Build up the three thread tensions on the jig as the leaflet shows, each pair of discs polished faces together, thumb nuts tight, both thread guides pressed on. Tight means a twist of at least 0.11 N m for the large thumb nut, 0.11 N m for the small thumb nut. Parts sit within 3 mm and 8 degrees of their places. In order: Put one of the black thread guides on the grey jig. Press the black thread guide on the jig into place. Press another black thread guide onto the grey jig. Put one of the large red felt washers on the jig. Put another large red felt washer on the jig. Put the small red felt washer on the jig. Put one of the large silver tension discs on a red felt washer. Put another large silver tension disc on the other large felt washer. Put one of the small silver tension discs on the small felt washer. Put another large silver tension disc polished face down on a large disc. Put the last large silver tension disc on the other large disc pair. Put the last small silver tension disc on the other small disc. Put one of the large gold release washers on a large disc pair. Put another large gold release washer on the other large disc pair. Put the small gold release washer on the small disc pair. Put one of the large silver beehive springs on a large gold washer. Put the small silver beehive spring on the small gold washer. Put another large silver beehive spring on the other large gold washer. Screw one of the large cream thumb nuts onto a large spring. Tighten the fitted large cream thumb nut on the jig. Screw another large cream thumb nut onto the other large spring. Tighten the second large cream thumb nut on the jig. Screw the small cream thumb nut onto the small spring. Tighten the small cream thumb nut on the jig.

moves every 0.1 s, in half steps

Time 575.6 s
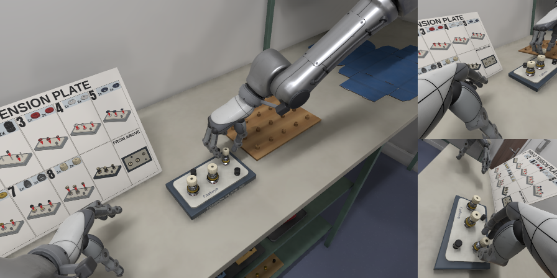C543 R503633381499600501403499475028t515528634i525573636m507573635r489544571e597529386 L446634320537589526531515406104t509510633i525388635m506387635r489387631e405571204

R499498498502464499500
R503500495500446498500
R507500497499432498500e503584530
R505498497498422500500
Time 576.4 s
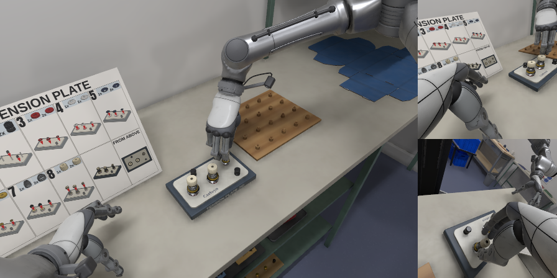C543 R503633380498600501465500406028t515528634i525573636m507573635r489544571e588550393 L445634320537589526531515406104t509510633i525388635m506387635r489387631e405571204

R502500500500410498500
R502500500501412496500e415522496
R504500501501412496500
R502500499503412497500e422512490
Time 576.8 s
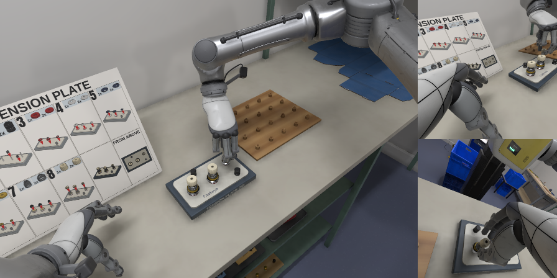C543 R503633380498600499527499404028t515528634i525573636m507573635r489544571e573554393 L445634320537589526531515406104t509510633i525388635m506387635r489387631e405572204

R502500499502416499500
R502498500502430499500
R501498502503450497500
R501498502503474497500
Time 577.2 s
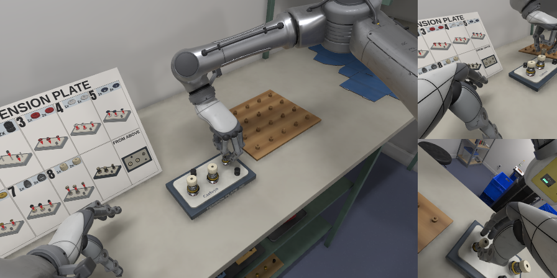C543 R503633380499600498570500429028t515528634i525573636m507573635r489544571e564556391 L445634320537589526531515406104t509510633i525388635m506387635r489387631e405571204

R502500500
hold
R504500501502500500500
hold
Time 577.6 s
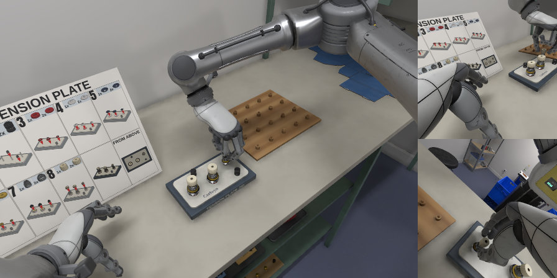C543 R503633380500600499573500431028t515528634i525573636m507573635r489544571e563556391 L445634320537589526531515406104t509510633i525388635m506387635r489387631e405571204

hold
R502498499t500503500i500498500m500499500
Rt501506500i500494500m500496500
hold
Rt501505500i500494500m500496500
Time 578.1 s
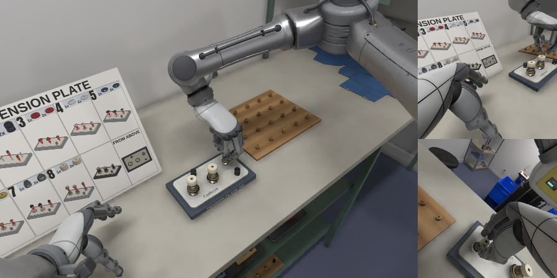C543 R503633381499600499573500431020t516533634i525568636m507570635r489544571e563556391 L445634320538589526531515406104t509510633i525388635m506387635r489387631e405571204

Rt501505500i500494500m500496500
Rt501505500i500494500m500496500
Rt500500499i500494500m500496501
Rt500499499i500494499m500495500
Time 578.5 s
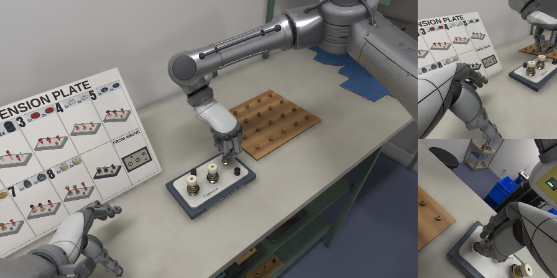C543 R503633381499600499573500431012t516535635i526563636m507565635r489544571e563556391 L445634320538589526531515406104t509510633i525388635m506387635r489387631e405571204

Ri500499499m500495500
Rm500494499
R502498500500502500500t500502499i499497499m500499499e494496499
R502498500500512500500t500506499i499495499m500499499r500500498
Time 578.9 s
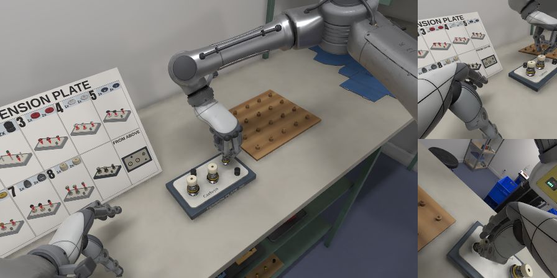C543 R503633380500600499573500431012t516534634i526562635m507562636r489544571e563556391 L445634320537589526531515406104t509510633i525388635m506387635r489387631e405571204

R502498499500524500500r500500497
R502500499500538500500t500505499m500497499r500500497
R502500499500548502500t500504499r500500497
R502500499500554502500t500504499r500500497e530498505
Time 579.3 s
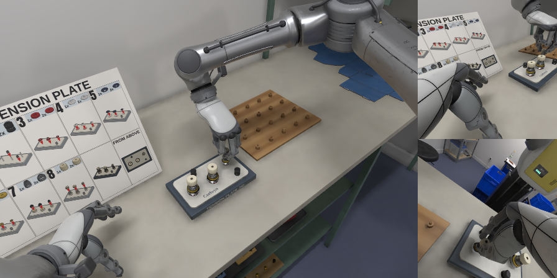C543 R503633380500600500553500415010t516535634i526561636m507562635r489544568e567556392 L445634320538589526531515406104t509510633i525388635m506387635r489387631e405571204

R502500500500554502500t500505499r500500497
R502500500500554500500t500506499i499496499r500501497
R502500500500554500500t500507499
R502500500500556502500t500506498m500497498r500501498e538492505
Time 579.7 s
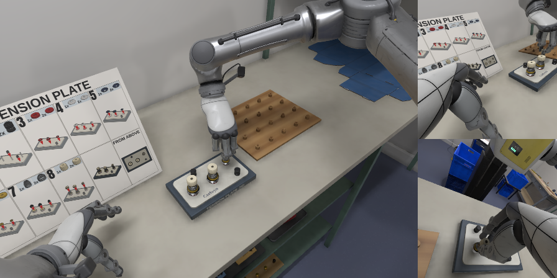C543 R503633380500600500517500401010t516535634i526561636m507562636r489544564e575554393 L445634320537589526531515406104t509510633i525388635m506387635r489387631e405571204

R502500500500554502500t500506498i499495498r500501498
R502500500500554502500t500506498
R502500500500554502500
R502498500500554502500e542486498
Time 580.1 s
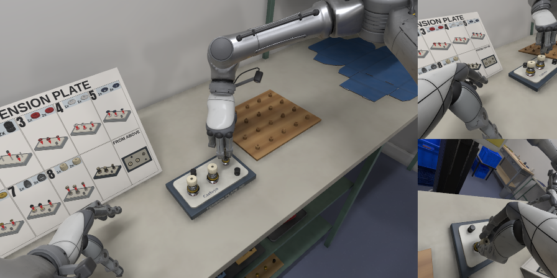C543 R503633380499600501478500402010t516535634i526561636m507562635r489545562e584552394 L445634320538589526531515406104t509510633i525388635m506387635r489387631e405571204

R504498499500554502500
R502498499500554502500
R502498499500554502500
R502498499500554502500e532474493
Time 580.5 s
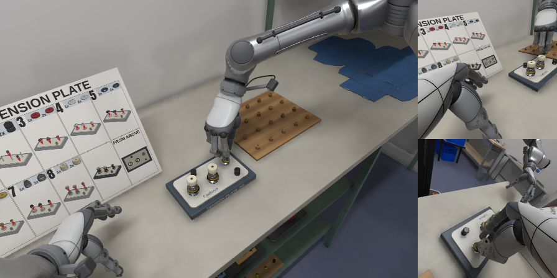C543 R502633381499600500447500416010t516535634i526561636m507562635r489545562e593548392 L445634320538589526531515406104t509510633i525388635m506387635r489387631e405571204

R502498499500554500500
R502498500502554500500
R502500500502554500500
R502500500501554502500e502446482
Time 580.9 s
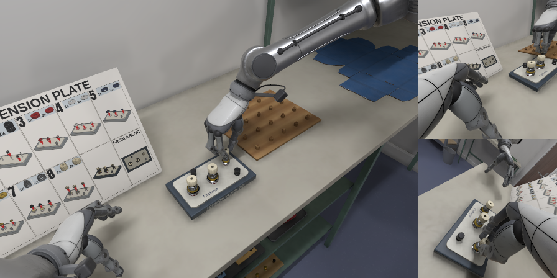C543 R502633381500600501416500446010t516535634i526561636m507562635r489545562e598541390 L445634320538589526531515406104t509510633i525388635m506387635r489387631e405571204

R504498501501554502500e492440480
R504498501502548500500e495456485
R502500499500540500500e513498497
R503500497500540500500
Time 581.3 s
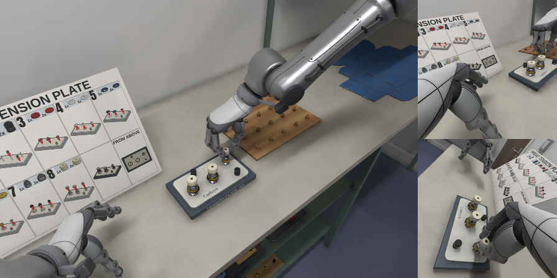C543 R502633381500600501403501475010t516536634i526561636m507562635r489545562e599533387 L445634320538589526531515406104t509510633i525388635m506387635r489387631e405571204

R503500497501546502500
R505500497501552502500
R505500497501554502500
R502500499501554502500
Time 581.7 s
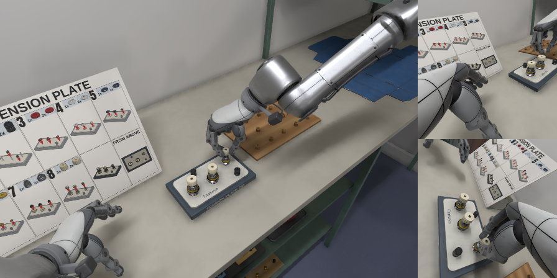C543 R502633381501600501400501509010t516536634i526561636m507563635r489545562e608546390 L446634320537589526531515406104t509510633i525388635m506387635r489387631e405571204

R502498499501554502500
R504498499500554500500e484522508
R502498499500556500500
R503498497502556500500
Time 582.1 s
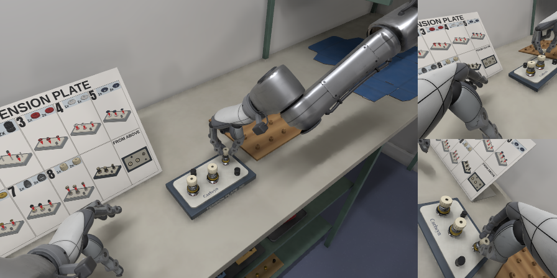C543 R503633381500600500413500550010t516536634i526561636m507563635r489545562e606551391 L445634320537589526531515406104t509510633i525388635m506387635r489387631e405571204

R502498499502554499500
R502500499500554498500t500505499e449508508
R502500499500554498500
R503498497502554499500
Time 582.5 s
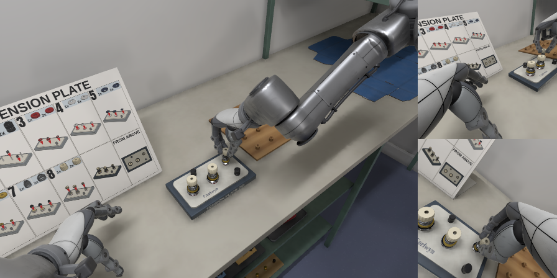C543 R503633381500600500439500579010t516536634i526561636m507563635r489545562e598554393 L445634320537589526531515406104t509510633i525388635m506387635r489387631e405572204

R503500497502554499500
R502500499500554498500e434502503
R502500499500554498500
R502500499501554496500
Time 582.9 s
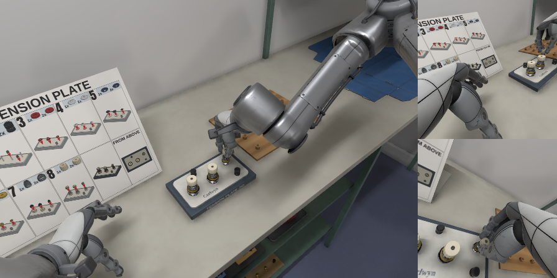C543 R503633381499600500473500596010t516536634i526561636m507562635r489545562e587554394 L445634320537589526531515406104t509510633i525388635m506387635r489387631e405571204

R503500497501556496500t500505498
R503498497501552496500t500505498
R503498497500540498500t500505498
R502498499500526498500t500505499e468498497
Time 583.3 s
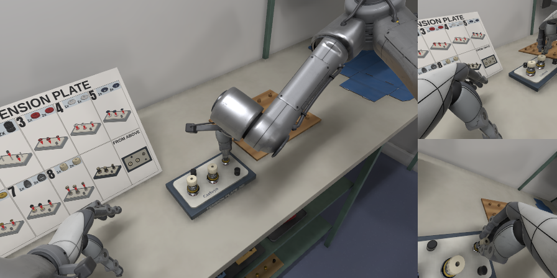C543 R503633381500600500509500600010t516536634i526561636m507562635r489545562e577556394 L445634320538589526531515406104t509510633i525388635m506387635r489387631e405571204

R503498497500514498500t500506499m499497499
Rt500506499
Rt500505499
Rt500505499
Rt500503499i499496499m500498499
Rt500501500i500499500m500499500
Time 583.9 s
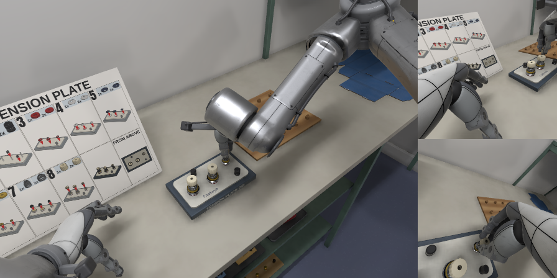C543 R503633381501600500515500599011t516536634i527562636m506563635r489545562e575555393 L445634320538589526531515406104t509510633i525388635m506387635r489387631e405571204

Rt500499500i500501500m500501500
hold
R504500499t500499500i500501500m500501500
Rt500499500m500501500
Rt499496500i500504500m500504500
Rt499493500i500510499m500508500r500499503
Ri500512498r500499506
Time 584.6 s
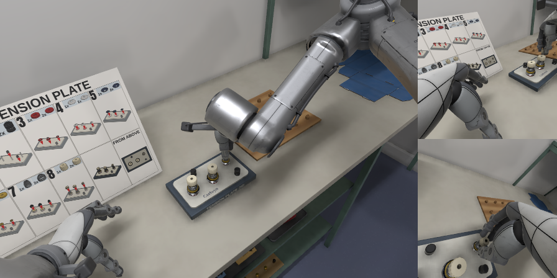C543 R503633381501600500515500599023t515530634i527569636m506570635r489545564e575555393 L445634320537589526531515406104t509510633i525388635m506387635r489387631e405571204

Ri499508499r500499506
Rt500499500i499502500r500499505
Rr500499503
R500498500500494500500t500501500i500498501
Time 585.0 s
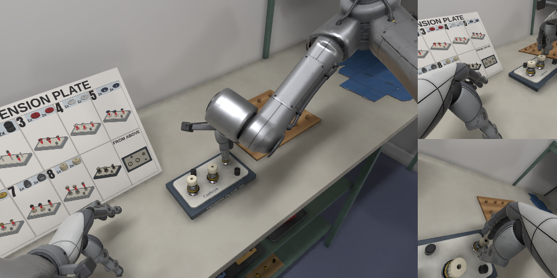C543 R503633381501600500514500599029t515528634i526574635m506572635r489543570e575555393 L445634320538589526531515406104t509510633i525388635m506387635r489387631e405571204

R500500500500476500500r500500501
R502500499500456500500i500499500r500500501
R504500499500434500500
R502498499500420502500e578494500
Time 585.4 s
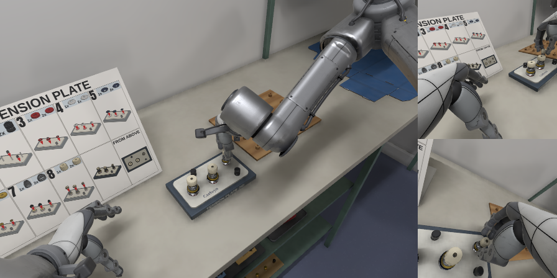C543 R503634381502600500479500598027t515529634i526572635m506572635r489543571e582555394 L445634320538589526531515406104t509510633i525388635m506387635r489387631e405571204

R504498499500412502500
R502496499500410502500
R502496499500410502500e587490490
R502498500500412502500
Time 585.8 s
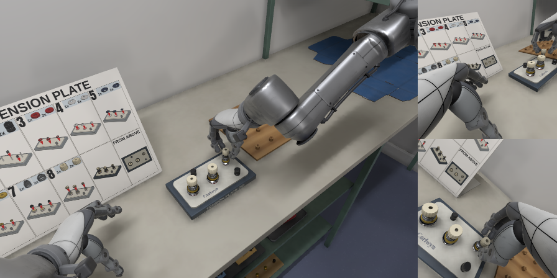C543 R503634381502600502425500566027t515529634i526572635m506572635r489543571e599553393 L445634320537589526531515406104t509510633i525388635m506387635r489387631e405571204

R502496500500412502500
R502496499498410501500
R502496499498410501500e511450486
R502496499497418503500
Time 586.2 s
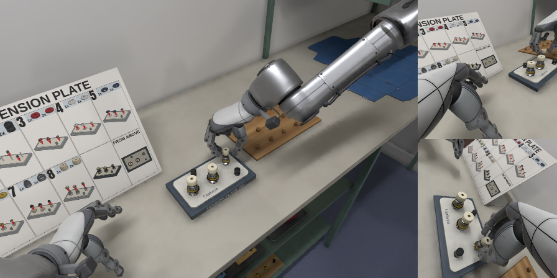C543 R503634381501600502400501509027t515529634i526572635m506572635r489543571e608547390 L446634320537589526531515406104t509510633i525388635m506387635r489387631e405572204

R500494500497440503500
R498494500498458501500
R500496500500466500500
R501496502502470500500
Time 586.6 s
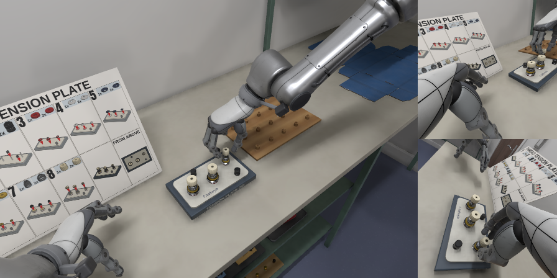C543 R503634381499600501402500478027t515529634i526572635m506572635r489543571e600534387 L445634320537589526531515406104t509510633i525388635m506387635r489387631e405572204

R500498500502470500500
R500498498500458498500
R503498497499440498500
R505498497499426498500
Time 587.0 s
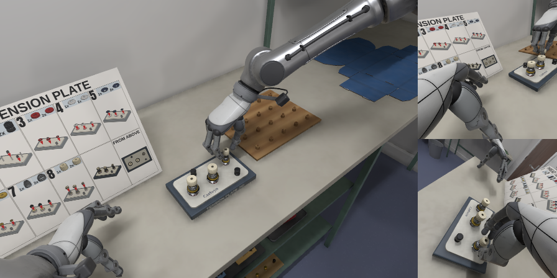C543 R503633381499600501416500446027t515529634i526572635m506572635r489543571e599538389 L445634320537589526531515406104t509510633i525388635m506387635r489387631e405571204

R503498497498418500500e463566524
R499498496498412500500
R499498496499410498500
R501500496500412498500e422538508
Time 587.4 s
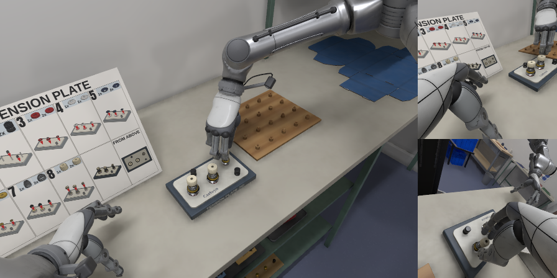C543 R503633381498600500455500411027t515529634i526572635m506572635r489543571e591550393 L445634320537589526531515406104t509510633i525388635m506387635r489387631e405571204

R502500499500412498500
R504500499500412498500e416524501
R504500499501412496500
R502500499503412497500e419516493
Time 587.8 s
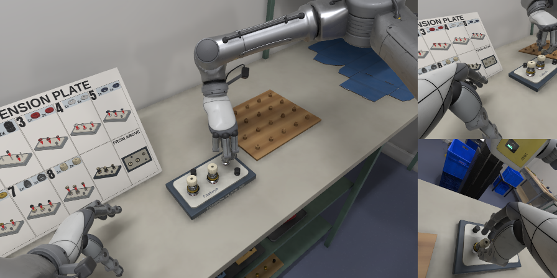C543 R503633380498600499516499401027t515529634i526572635m506572635r489543571e576554393 L445634320537589526531515406104t509510633i525388635m506387635r489387631e405571204

R502500499502410499500
R500498500502418499500e431498486
R502500500503436497500
R502498500503458497500
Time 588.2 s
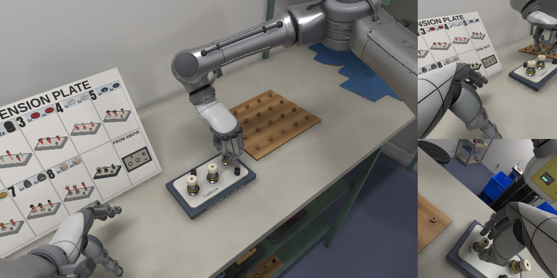C543 R503634380498600498566500425027t515529634i526572635m506572635r489543571e564554391 L445634320538589526531515406104t509510633i525388635m506387635r489387631e405571204

R502498500502480499500
hold
R504500501
hold
hold
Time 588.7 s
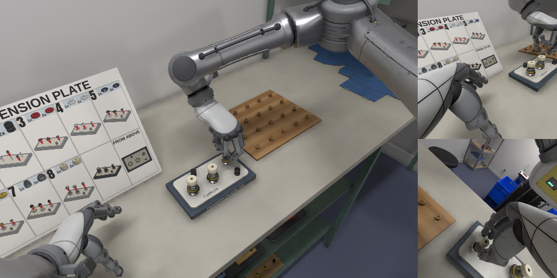C543 R503634380499600499573500431027t515529634i526572635m506572635r489543571e562555391 L445634320538589526531515406104t509510633i525388635m506387635r489387631e405571204

Ri500499500m501499500
Rt501504500i500496500m501495500
Ri500495500m500495500
Rt501504500i500495500m500494500
R502498499t501503500i500495500m500494500
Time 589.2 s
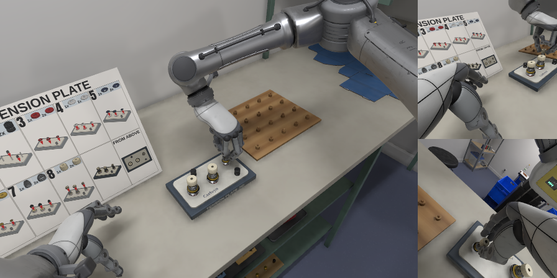C543 R503634380499600499573500431017t516533634i526567635m507566636r489543571e562555391 L445634320538589526531515406104t509510633i525388635m506387635r489387631e405571204

Rt500503500i500495500m500494500
Rt501503500i500495500m500494500
Rt500499500i500495500m500494500
Ri500495500m500499499
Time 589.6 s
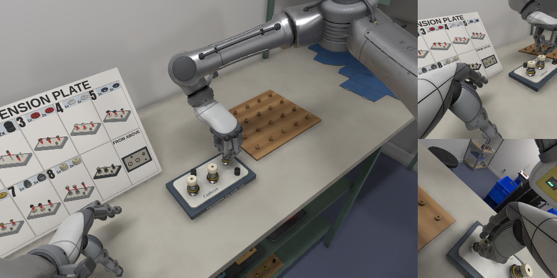C543 R503633380499600499573500431012t516533634i526562636m507561637r489543571e562555391 L445634320538589526531515406104t509510633i525388635m506387635r489387631e405571204

Rt500501500i500498500m500498499
Rt501507499i499499499m500497498r500500499
R502498500500508500500r500500497
R502498500500522500500i499498499m499496499e502498500
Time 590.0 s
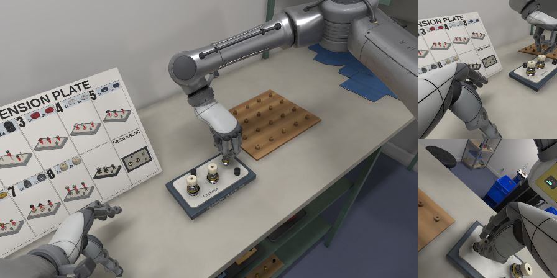C543 R503633380499600499571500430011t516534634i526562636m507561636r489543570e563555391 L445634320538589526531515406104t509510633i525388635m506387635r489387631e405571204

R502498500500536500500r500500497
R502498499500548500500r500500497
R502500499500552500500t500506499i499496499m500495498r500500497
R502500499500554502500t500507498r500501497e532496505
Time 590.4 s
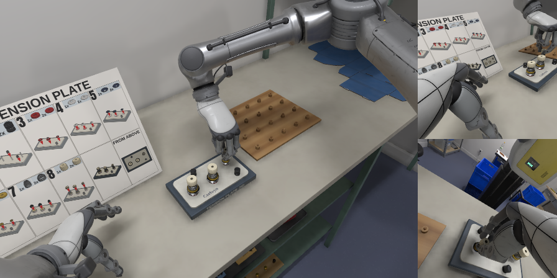C543 R503634380500600500546500411010t516535634i525562636m506560636r489543566e567554392 L445634320538589526531515406104t509510633i525388635m506387635r489387631e405571204

R502498500500554502500t500507498
R504496501500554502500t500508498r500501498
R504498501500554502500t500507498r500501498
R504498499500554500500t500507498e540492503
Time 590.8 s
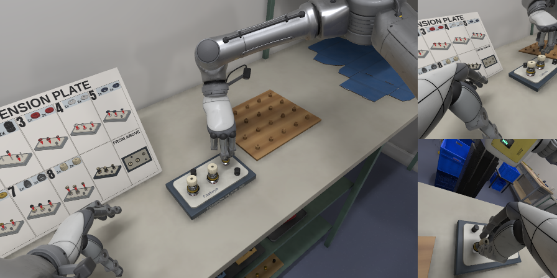C543 R503633380499600500509500400010t516535634i525562636m507560636r489545563e576553393 L445634320538589526531515406104t509510633i525388635m506387635r489387631e405571204

R504498499500556500500
R504498499500556502500t500507498r500501499
R504500499500554502500t500507498e544486498
R506500499500554502500t500507498
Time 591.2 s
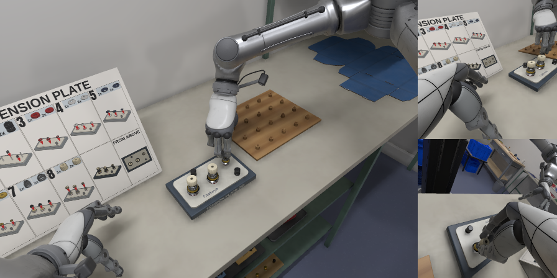C543 R502634380499600500470500404010t516535634i525561636m507560636r489546562e585550393 L445634320538589526531515406104t509510633i525388635m506387635r489387631e405571204

R504498499500554502500t500507498
R504498499500554502500t500507498e538480495
R504498499500554500500t500507498
R504498499500554500500t500507498
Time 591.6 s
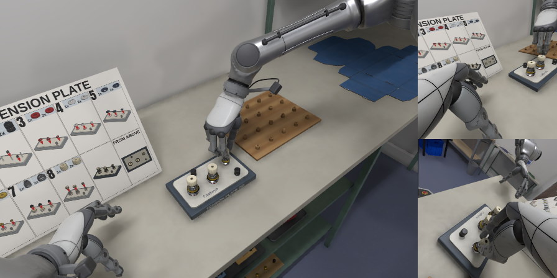C543 R502634381500600501433500426010t516535634i525562636m507560636r489546562e593545392 L445634320538589526531515406104t509510633i525388635m506387635r489387631e405571204

R502498499500554500500t499506498
R504498499502554500500t499506498e514456485
R504500499502554500500t499506498
R504500499501554502500t499506499
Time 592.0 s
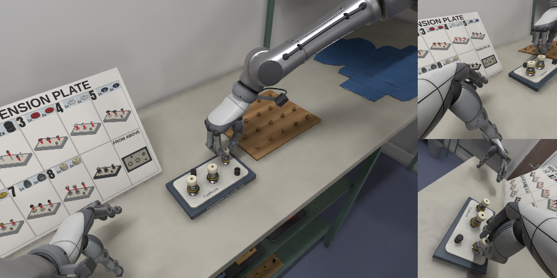C543 R502634381500600501410500457010t516535634i525562636m507560636r489546562e597536389 L445634320538589526531515406104t509510633i525388635m506387635r489387631e405571204

R504498499501544502500t499506499e467426474
R505498497500530500500t499506499e466442478
R505498497500522500500t499506498e493484494
R506500493500520500500t499506498e526528510
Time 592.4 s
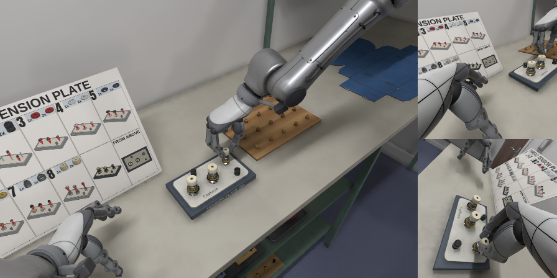C543 R502633381500600501402500478010t516535634i525562636m507561636r489546562e593526385 L445634320538589526531515406104t509510633i525388635m506387635r489387631e405571204

R506500493500522502500t499506498
R505500495500532502500t499506498
R505500495502544500500t499506498
R505500497502552500500t499506498
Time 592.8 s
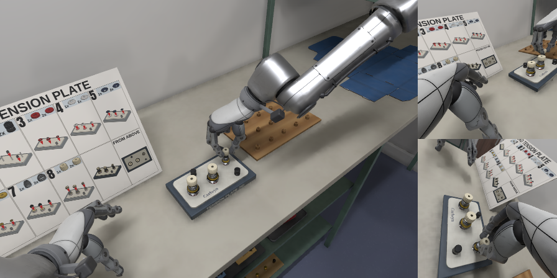C543 R502634381501600501400501499010t516536634i525562636m507561636r489546562e605540389 L445634320537589526531515406104t509510633i525388635m506387635r489387631e405571204

R503498497500554502500t498505498
R503498497500554502500t498505499e504538509
R503498497501554502500t498505499
R503498497502554500500t498505499
